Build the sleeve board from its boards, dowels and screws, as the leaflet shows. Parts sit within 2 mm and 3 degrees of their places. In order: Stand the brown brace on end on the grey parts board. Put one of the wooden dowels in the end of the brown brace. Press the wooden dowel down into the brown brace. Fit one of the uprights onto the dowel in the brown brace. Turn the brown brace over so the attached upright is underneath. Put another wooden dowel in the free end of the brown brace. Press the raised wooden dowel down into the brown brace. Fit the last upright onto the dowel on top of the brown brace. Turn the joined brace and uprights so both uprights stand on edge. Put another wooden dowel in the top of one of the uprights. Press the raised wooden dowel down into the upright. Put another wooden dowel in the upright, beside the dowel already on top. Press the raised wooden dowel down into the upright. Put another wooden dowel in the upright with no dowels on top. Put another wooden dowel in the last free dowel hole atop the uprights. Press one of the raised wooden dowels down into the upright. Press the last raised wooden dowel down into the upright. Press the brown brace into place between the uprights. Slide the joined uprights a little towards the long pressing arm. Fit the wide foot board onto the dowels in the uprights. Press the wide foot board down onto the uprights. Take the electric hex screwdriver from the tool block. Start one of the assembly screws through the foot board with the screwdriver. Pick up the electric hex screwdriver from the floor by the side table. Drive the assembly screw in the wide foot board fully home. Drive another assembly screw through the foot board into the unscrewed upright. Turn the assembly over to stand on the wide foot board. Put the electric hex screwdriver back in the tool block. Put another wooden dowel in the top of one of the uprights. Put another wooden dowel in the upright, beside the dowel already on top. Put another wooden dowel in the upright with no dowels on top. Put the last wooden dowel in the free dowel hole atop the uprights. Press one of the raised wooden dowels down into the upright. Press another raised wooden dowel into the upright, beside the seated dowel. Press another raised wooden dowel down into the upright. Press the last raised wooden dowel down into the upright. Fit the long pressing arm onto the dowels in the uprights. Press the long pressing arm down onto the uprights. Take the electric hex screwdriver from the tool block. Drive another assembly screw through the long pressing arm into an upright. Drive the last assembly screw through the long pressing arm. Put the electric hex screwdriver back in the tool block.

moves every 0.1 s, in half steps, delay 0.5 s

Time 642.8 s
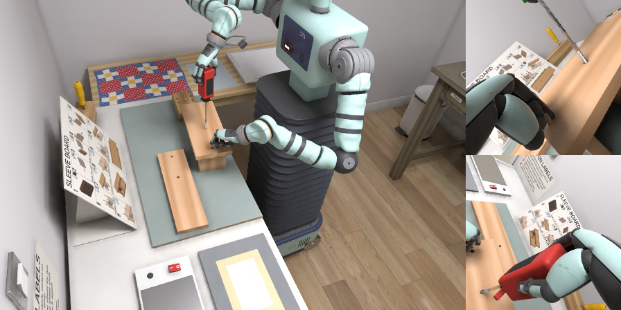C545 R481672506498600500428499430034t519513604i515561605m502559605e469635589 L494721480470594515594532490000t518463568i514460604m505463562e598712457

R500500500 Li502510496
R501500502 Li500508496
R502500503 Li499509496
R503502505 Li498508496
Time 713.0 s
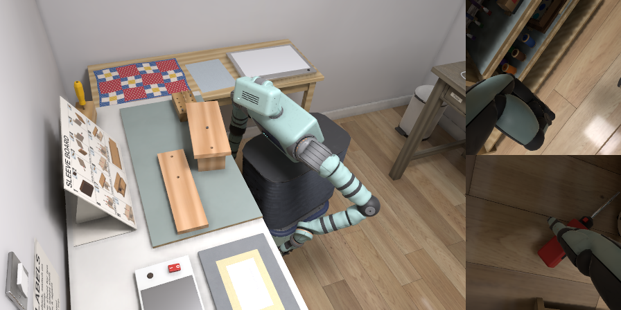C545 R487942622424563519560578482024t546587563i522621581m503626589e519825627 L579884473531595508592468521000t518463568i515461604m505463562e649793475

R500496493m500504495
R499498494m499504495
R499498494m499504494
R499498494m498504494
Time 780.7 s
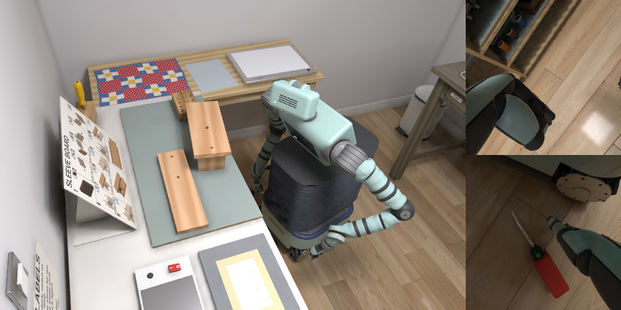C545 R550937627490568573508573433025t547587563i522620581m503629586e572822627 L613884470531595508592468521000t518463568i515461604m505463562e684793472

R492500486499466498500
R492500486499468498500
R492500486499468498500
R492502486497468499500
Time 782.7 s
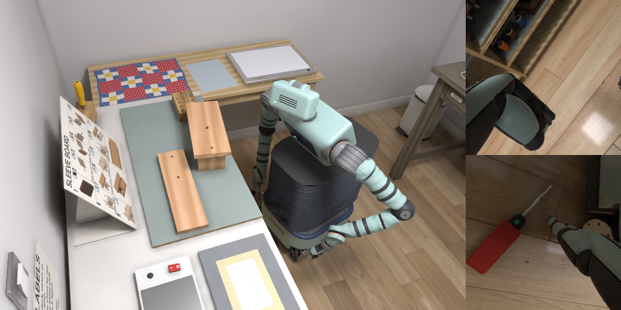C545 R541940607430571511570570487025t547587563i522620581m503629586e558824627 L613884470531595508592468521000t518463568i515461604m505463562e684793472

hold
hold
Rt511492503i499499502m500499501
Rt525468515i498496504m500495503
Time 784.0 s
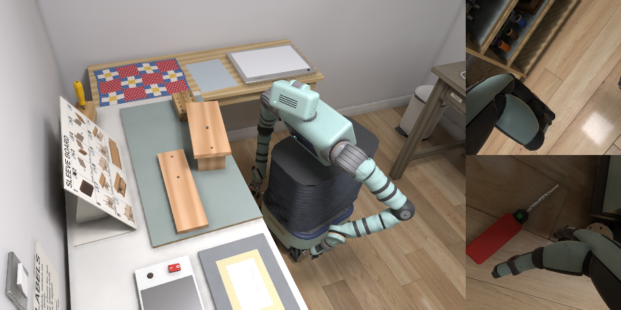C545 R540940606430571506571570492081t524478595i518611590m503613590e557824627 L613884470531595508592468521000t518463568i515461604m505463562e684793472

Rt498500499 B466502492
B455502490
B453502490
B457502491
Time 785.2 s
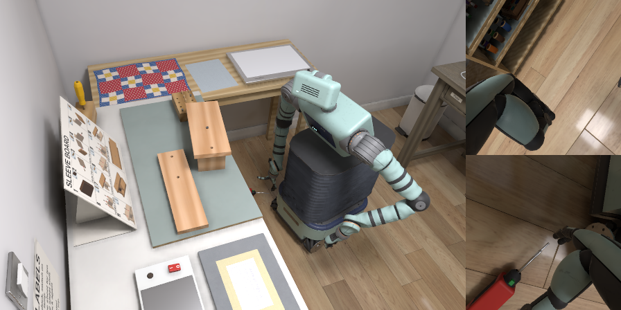C545 R565941624431571509571570489081t513469588i517610590m503611591e583824644 L633884485532595507593467517000t518463568i515461604m505463562e703794484

R500500500
R500502500
R500506500
R500510500
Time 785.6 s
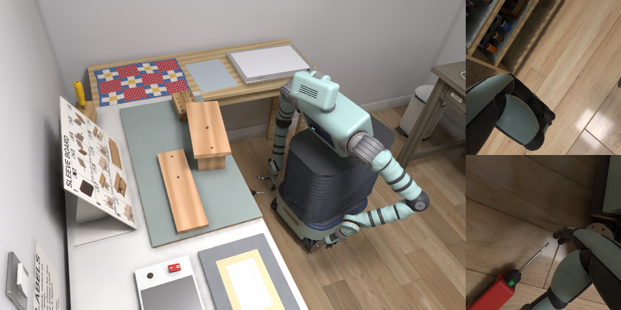C545 R565940624431571509571570489081t513469588i517610590m503611591e583824645 L633884485532595507593468517000t518463568i515461604m505463562e703793484

R500512500
R502514499
R502516499
R502514499
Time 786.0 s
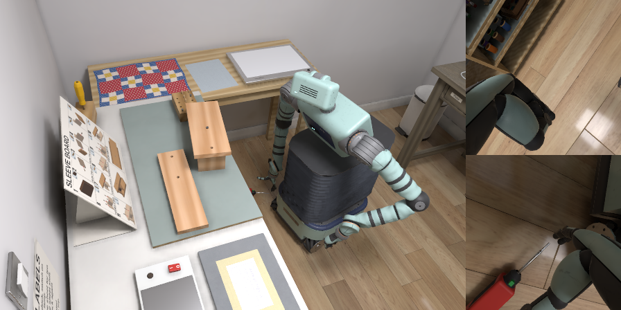C545 R565942624431571509571570489081t513469588i517610590m503611591e583824643 L633884485532595507593468517000t518463568i515461604m505463562e703793484

R499514498
R499514498
R496514500498500501500
R498512501
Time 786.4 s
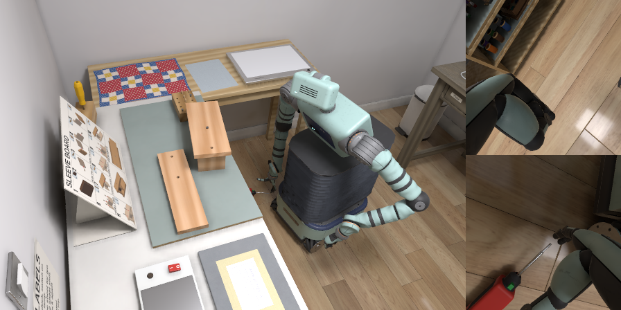C545 R565945624431571509571570489081t513469588i517610590m503611591e583826637 L633884485532595507593468517000t518463568i515461604m505463562e703793484

R502508499
R502504499502500499500
hold
R500498500500500500500
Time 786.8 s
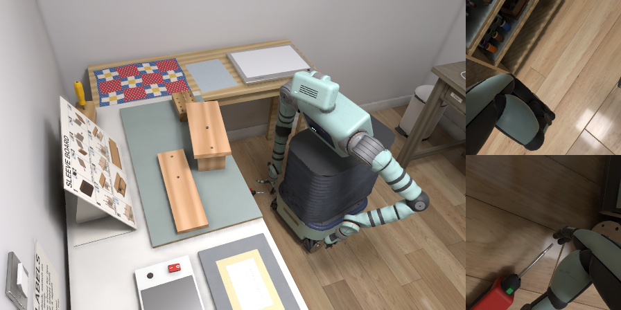C545 R565949623430571509570570489081t513469588i517610590m503611591e582829629 L633884485532595507593468517000t518463568i515461604m505463562e703793484

hold
hold
hold
hold
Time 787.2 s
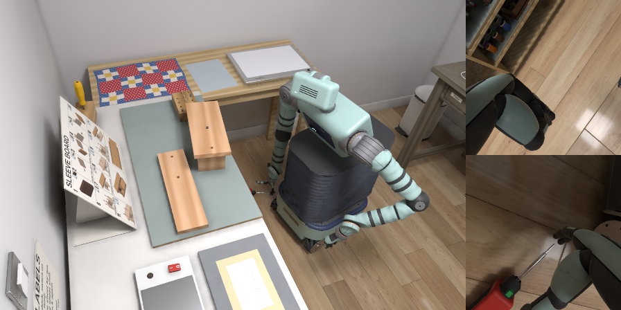C545 R565950623431571509571570489081t513469588i517610590m503611591e581830622 L633884485532595507593468517000t518463568i515461604m505463562e703793484

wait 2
R498498501
R497498502
R496498500
R496498500
R494496501
R493496500
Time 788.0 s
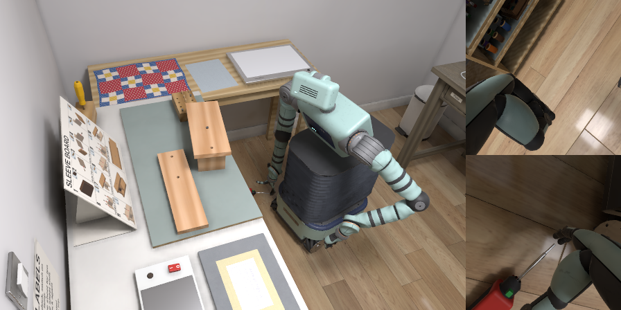C545 R565950623431572509571570489081t513469588i517610590m503611591e581830622 L633884485532595507593468517000t518463568i515461604m505463562e703793484

R495498499
R496498500
R496498500
R494496501
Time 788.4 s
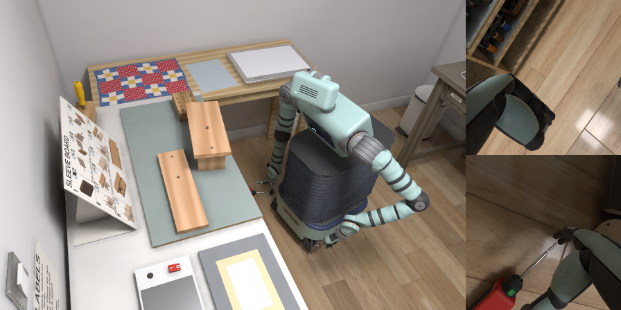C545 R564950624431571509571570489081t513469588i517610590m503611591e580830621 L633884485532595507593468517000t518463568i515461604m505463562e703793484

R494496501
hold
R498496501
R497496502e500498512
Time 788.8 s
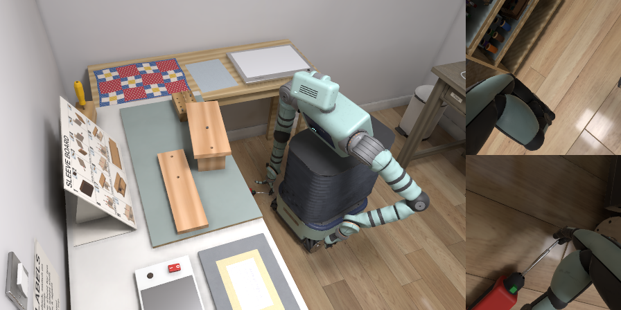C545 R562950623431572509571570489081t513469588i517610590m503611591e579830621 L633884485532595507593468517000t518463568i515461604m505463562e703793484

R497494502
R499492498
R500492500
R501494502
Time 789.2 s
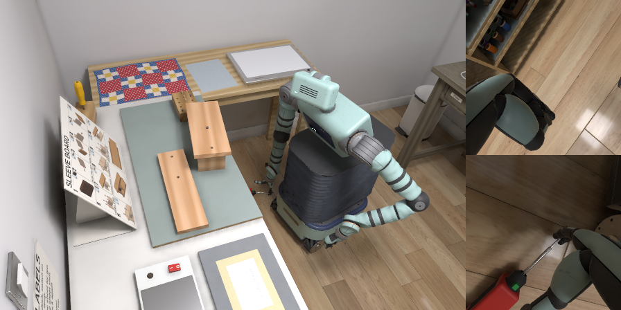C545 R562950624431571509571570489081t513469588i517610590m503611591e579830621 L633884485532595507593468517000t518463568i515461604m505463562e703793484

R498494501499500503500
R499492498
R500490500
R498490501499500503500
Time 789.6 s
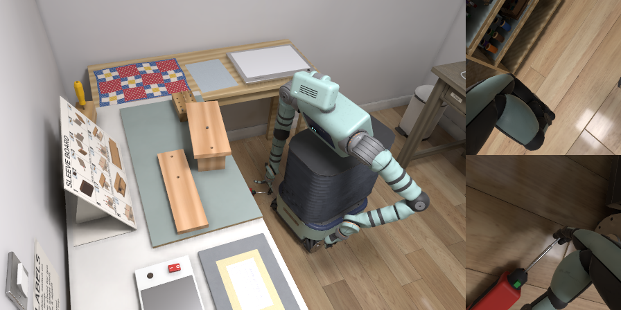C545 R561949624431571509571570489081t513469588i518610590m503611591e579829626 L633884485532595507593468517000t518463568i515461604m505463562e703793484

R498492501500500504500
R500492500
R500492500499500503500
R500492500500500504500
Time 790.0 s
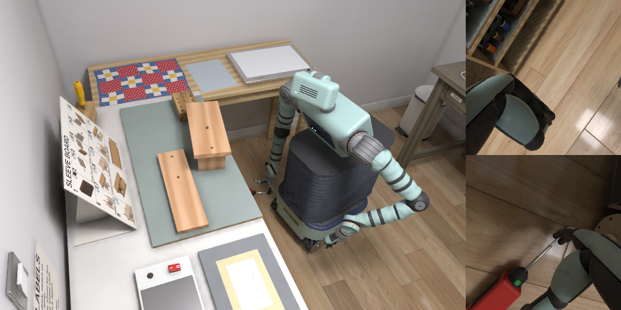C545 R561948624430571509570571489081t513469588i518610590m503611591e580828630 L633884485532595507593468517000t518463568i515461604m505463562e703793484

R500492500
R500490500499500503500
R498490501500500504500
R498492501500500504500
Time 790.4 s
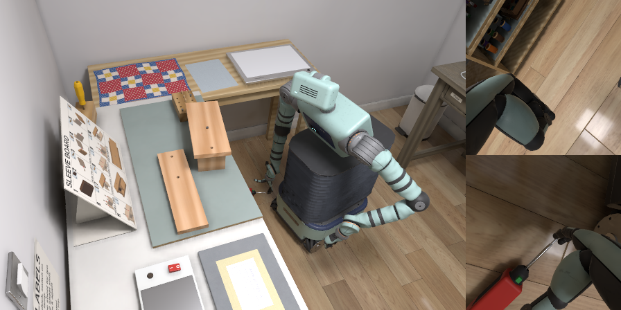C545 R561947624428569509568572489081t513469588i517610590m503611591e581828633 L633884485532595507593468517000t518463568i515461604m505463562e703793484

R500494500
R500492500500500504500
R498490501
R500492500499500503500
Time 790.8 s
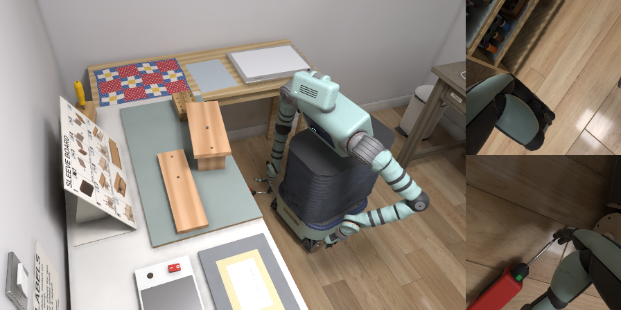C545 R560945624426567510566574489081t513469588i517610590m503611591e583827635 L633884485532595507593468517000t518463568i515461604m505463562e703793484

R500494500499500503500
hold
hold
hold
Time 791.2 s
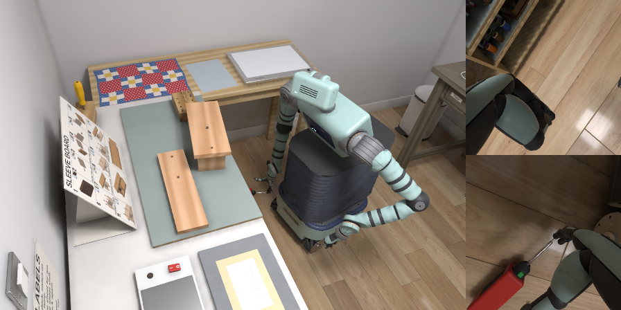C545 R560944624425565510564576490081t513469588i517610590m503611591e584827637 L633884485532595507593468517000t518463568i515461604m505463562e703793484

hold
hold
hold
hold
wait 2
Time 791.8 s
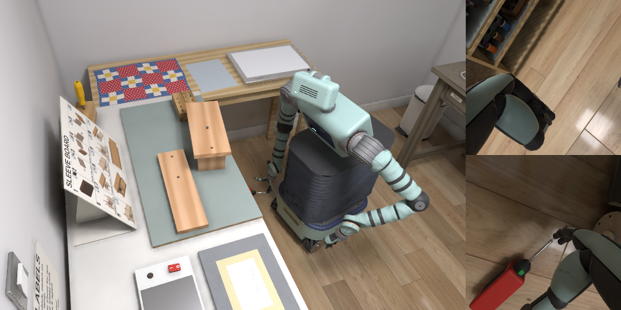C545 R560943624424564510563577489081t513469588i517610590m503611591e585826637 L633884485532595507593468517000t518463568i515461604m505463562e703793484

hold
R500498500500498500500
R502498499500496500500
R503498498501492497500
R507498496500486496500
R508498493500484496500
R507498491500484496500
R507498491500484496500
R508498493500482496500
R506498494500482496500
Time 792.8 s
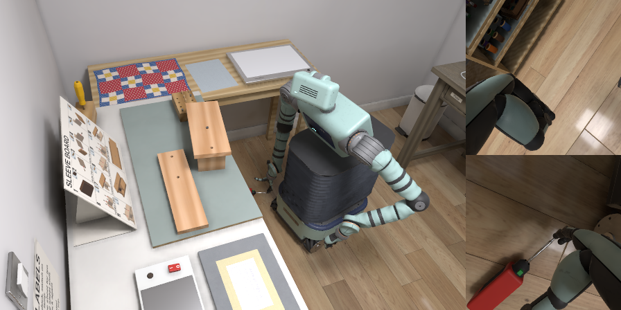C545 R561943623424565506565576493081t513469588i517610590m503611591e584826638 L633884485532595507593468517000t518463568i515461604m505463562e703793484

R505500493500484496500
R505500493501484497500
R506500494501484497500
R506502494499484498500
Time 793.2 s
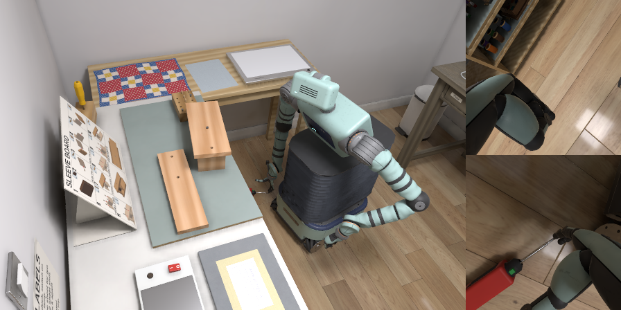C545 R563944621427568497568573502081t513469588i517610590m503611591e582826639 L633884485532595507593468517000t518463568i515461604m505463562e703793484

R506502494499484498500
R507502491499484498500
R505502493500484500500
R506502494502482499500
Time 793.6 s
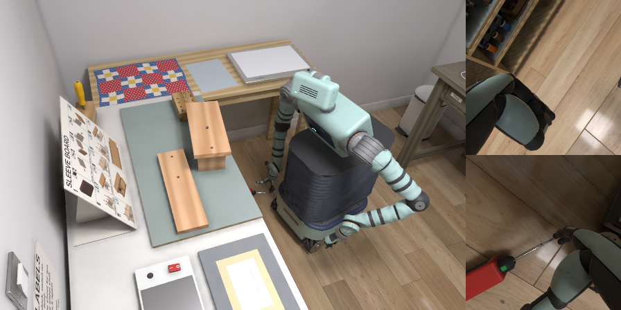C545 R564944619430570486569571512081t513469588i517610590m503611591e580826639 L633884485532595507593468517000t518463568i515461604m505463562e703793484

R506502494502484499500
R506502494500484500500
R506502494499484498500
R505502493499484498500
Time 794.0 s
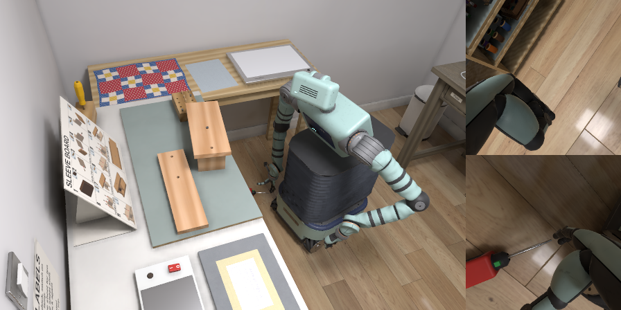C545 R566945617432571478568571519081t513469588i517610590m503611591e580826638 L633884485532595507593468517000t518463568i515461604m505463562e703793484

R503504494500486500500
R502506496500492500500
R501508497500496500500
R496508498
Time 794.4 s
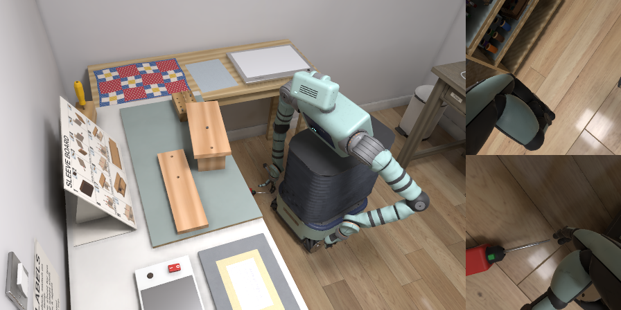C545 R568946616436571470565570528081t513469588i517610590m503611591e579827636 L633884485532595507593468517000t518463568i515461604m505463562e703793484

R496508498500498500500
R500508500
R503506501
R503502501e507504468
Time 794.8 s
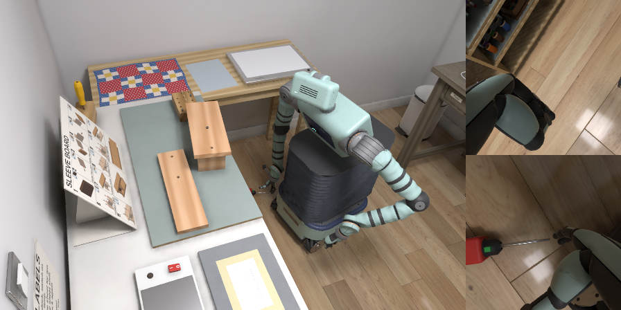C545 R568947614439571465563570534081t513469588i517610590m503611591e580828632 L633884485532595507593468517000t518463568i515461604m505463562e703793484

R503500501
hold
hold
hold
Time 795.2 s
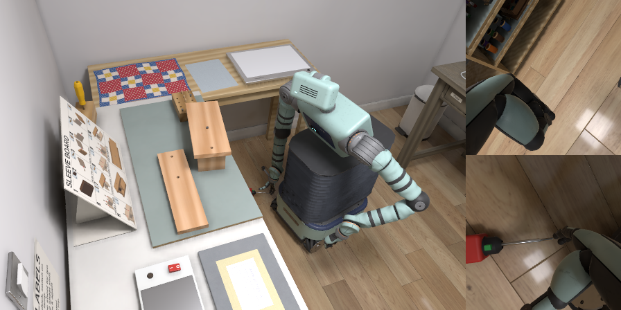C545 R568950614440571464562570535081t513469588i517610590m503611591e581829625 L633884485532595507593468517000t518463568i515461604m505463562e703793484

R500498500500500500500
hold
hold
R500498500
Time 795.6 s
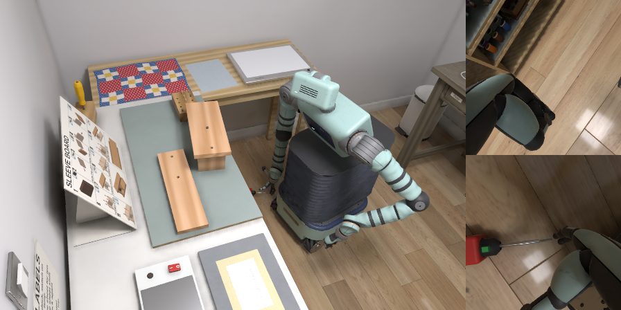C545 R568950614440571464562570535081t513469588i517610590m503611591e582829623 L633884485532595507593468517000t518463568i515461604m505463562e703793484

hold
R497498499
R496498500
R494498501
hold
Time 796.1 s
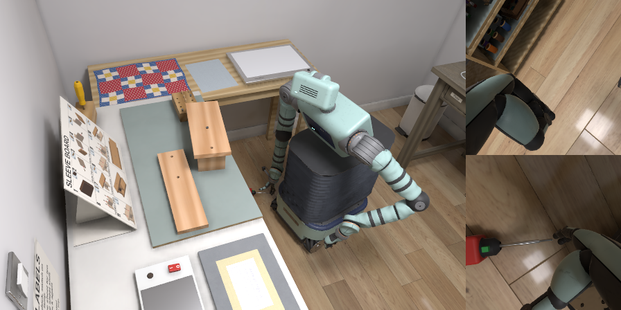C545 R568950614440572464563570535081t513469588i517610590m503611591e581829623 L633884485532595507593468517000t518463568i515461604m505463562e703793484

R497498502
R494498501
hold
R498500501e494502478
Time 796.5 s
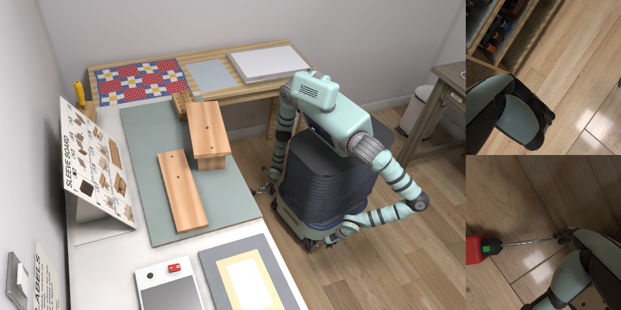C545 R567950614440572464563570535081t513469588i517610590m503611591e581830622 L633884485532595507593468517000t518463568i515461604m505463562e703793484

R496500500e492502470
R491498501
R492496502
R495496503
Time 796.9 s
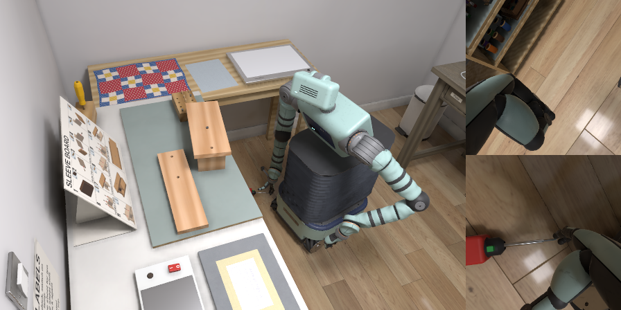C545 R567950614440572464563570535081t513469588i517611590m503611591e580830622 L633884485532595507593468517000t518463568i515461604m505463562e703793484

R497496502
R496496500
R498496501
Re497498506
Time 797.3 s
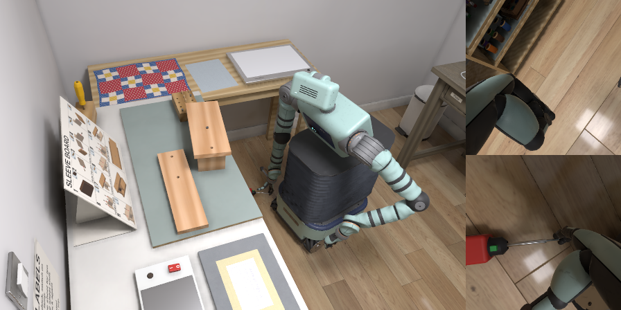C545 R565950614440571464562570535081t513469588i517611590m503611591e579830619 L633884485532595507593468517000t518463568i515461604m505463562e703793484

R497494499e495498519
R496492500498500501500m501499501e493496532
R497492502e492496537
R498492501
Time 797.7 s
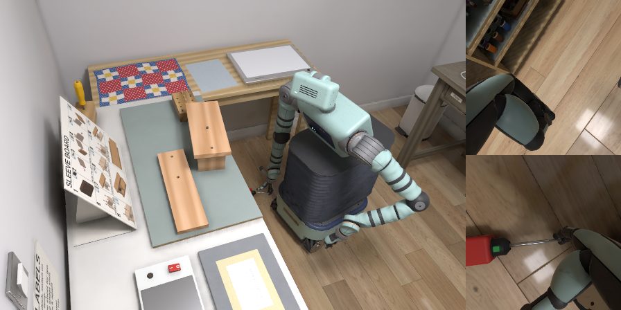C545 R565950615440571464563570534081t513469588i517611590m503611590e579830619 L633884485532595507593468517000t518463568i515461604m505463562e703793484

R499490503
R499490503499500503500m502498501
R499490503
R500490500498500504500
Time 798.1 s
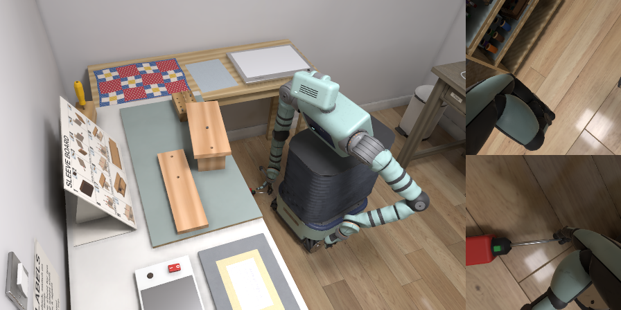C545 R564950615439571464562571534081t513469588i517611590m503612590e577829625 L633884485532595507593468517000t518463568i515461604m505463562e703793484

R498490501
R498490501498500504500m501498501
Ri500499500
R498492501498498504500
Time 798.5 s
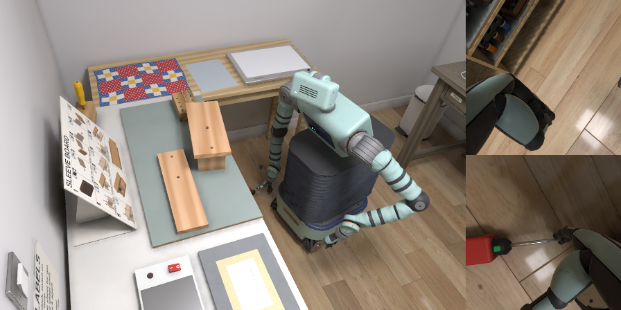C545 R564948615439570464561571534081t513469588i518611590m503611590e576828631 L633884485532595507593468517000t518463568i515461604m505463562e703793484

R498490501498498504500
R500490500498500504500
R500492500498500504500
R498492501498500504500m501498501
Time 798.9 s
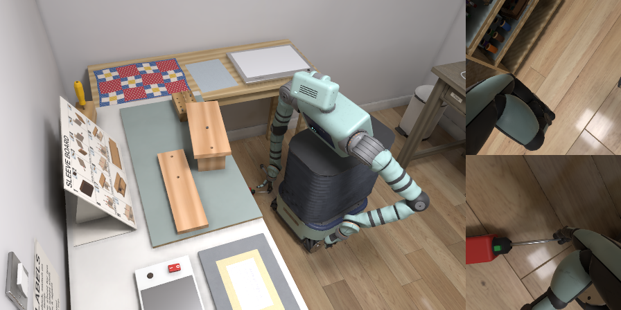C545 R564947615437568463560573533081t513469588i518610590m503611591e576828633 L633884485532595507593468517000t518463568i515461604m505463562e703793484

R501490502498500504500
R501492502498500504500
R499492503496500505500m501499501
R498490501496500505500
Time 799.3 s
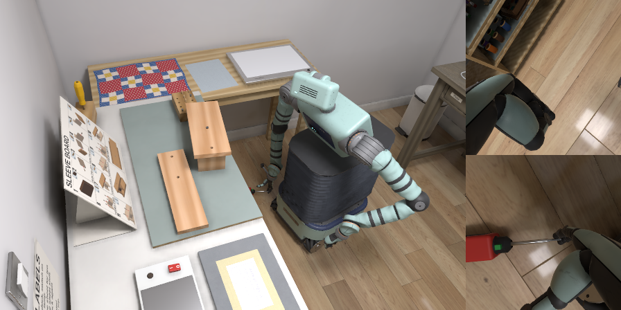C545 R563945615435566462558575532081t513469588i518610589m503610591e577827636 L633884485532595507593468517000t518463568i515461604m505463562e703793484

R498490501499500505500m501500501
R499490503499498505500
R501490502496498505500
R501492502496500505500
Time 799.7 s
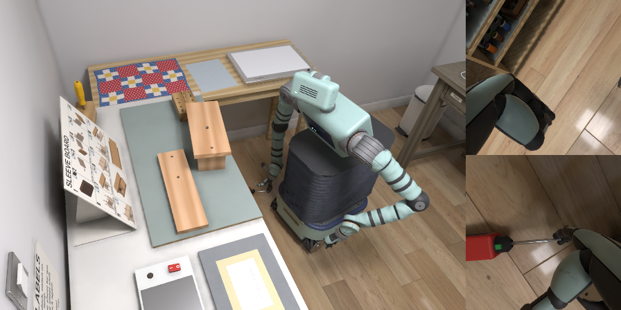C545 R563943616433563460556578529081t513469588i518610589m504610591e578826638 L633884485532595507593468517000t518463568i515461604m505463562e703793484

R501492502498500504500i500500501m501499500
R501492502498500504500
R501492502498500504500
R501492502498500504500
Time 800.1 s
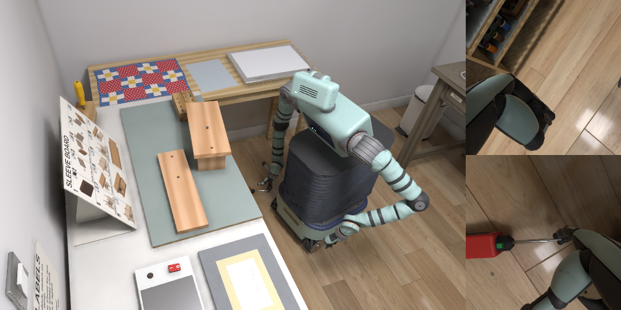C545 R563942616432560459553580528081t513469589i518610589m504611591e579825641 L633884485532595507593468517000t518463568i515461604m505463562e703793484

hold
hold
Rm500500499
hold
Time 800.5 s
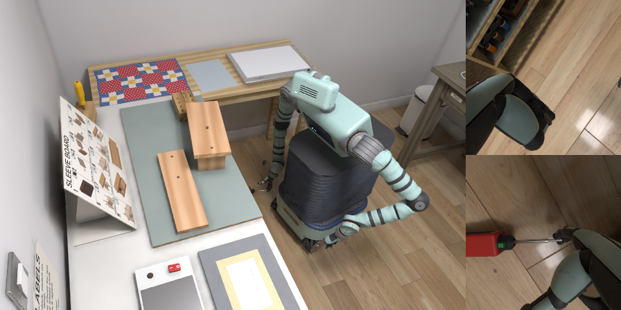C545 R563941616430557458551582527081t513469589i518610590m504610591e580825642 L633884485532595507593468517000t518463568i515461604m505463562e703793484

Rm499500499
hold
hold
Rm500500501
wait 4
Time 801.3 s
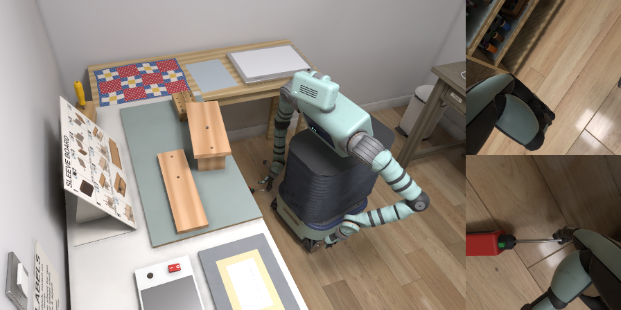C545 R563940616429556458550583526081t513469589i518610590m503611590e581825642 L633884485532595507593468517000t518463568i515461604m505463562e703793484

R501496502
hold
R501498502i500500499m500499500
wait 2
Rm501499501
hold
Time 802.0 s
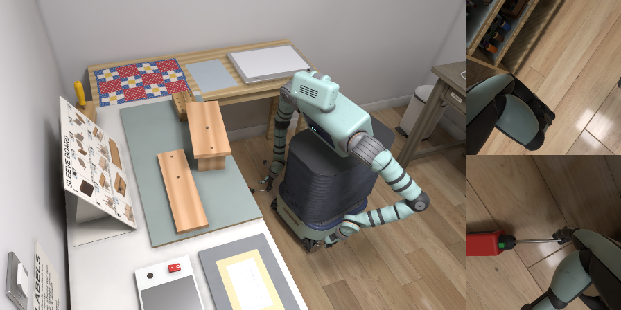C545 R563940616429556458550583526081t513469588i518610590m503611591e581825643 L633884485532595507593468517000t518463568i515461604m505463562e703793484

R500496500499500503500
R501492502498500504500
R499490503496500505500
R499488503497500506500
R499488503497500506500m500498500
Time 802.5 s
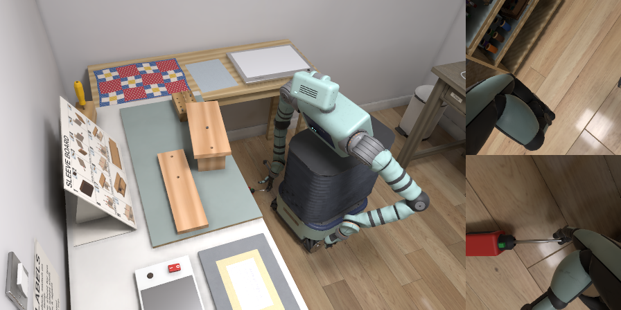C545 R563940616429556457550583526081t513469588i518610589m504611591e581825643 L633884485532595507593468517000t518463568i515461604m505463562e703793484

R499488503497500506500
R499488503497500506500
R498486504494500506500
R498486504495500507500
